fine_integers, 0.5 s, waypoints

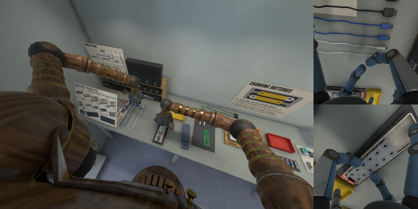R 517 115 25, -1 1 -100, 1 100 1, 38, tips 0 -28 163, 132 0 168, 0 29 163, -132 0 168. L 594 382 78, -1 0 -100, 64 77 -1, 7, tips 0 13 163, 146 0 158, 0 -13 163, -146 0 158. Base. Head 20 52. Camera 108 29 838, 58 21 -79, 34 -94 0
51655,11541,2546,-86,-31353,-175,3778,0,-2840,16290,13219,36,16829,16,2898,16286,-13183,8,16783,59431,38231,7835,-10735,-29455,64,677,0,1292,16275,14572,-2,15754,-28,-1345,16295,-14578,-1,15777,0,0,0,3492,9003

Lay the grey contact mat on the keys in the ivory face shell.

51682,11510,2435,-86,-31355,-181,4024,0,-3015,16238,13184,36,16853,18,3074,16244,-13156,8,16799,59437,38251,7818,-10735,-29454,59,690,0,1297,16270,14562,-2,15769,-29,-1358,16292,-14493,-1,15839,-4,2,-3,3474,9002
